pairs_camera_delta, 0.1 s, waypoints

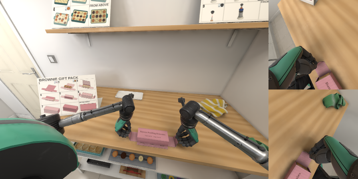R 243 261 492, -40 74 53, 91 41 12, 0, tips 14 42 124, 21 50 126, 4 47 123, -12 51 122, -28 53 109. L -33 240 527, 44 79 43, 89 -30 -35, 0, tips 14 -43 124, 21 -50 125, 4 -49 125, -13 -51 122, -27 -53 109. Base. Head 28 30. Camera 536, -2 -85 -53

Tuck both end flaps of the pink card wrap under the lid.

R: position x=-9 y=+3 z=+3 rotation rx=+0.1 ry=-0.6 rz=+0.9 grip=+1 thumb thumb_x=+2 thumb_y=+8 thumb_z=-3 index index_x=-1 index_y=-7 index_z=-3 middle middle_x=+0 middle_y=+2 middle_z=+1 ring ring_x=+0 ring_y=-3 ring_z=+0 little little_x=+1 little_y=-4 little_z=+0 | L: position x=+13 y=+6 z=+0 rotation rx=-1.0 ry=+0.8 rz=-0.7 thumb thumb_x=+2 thumb_y=-8 thumb_z=-3 index index_x=-1 index_y=+3 index_z=-1 middle middle_x=+0 middle_y=+1 middle_z=-1 ring ring_x=+0 ring_y=+0 ring_z=+0 little little_x=+0 little_y=+0 little_z=+0 | base forward=+0 left=+0 turn_left=+0.0 | head pan=-0.1 tilt=+0.0
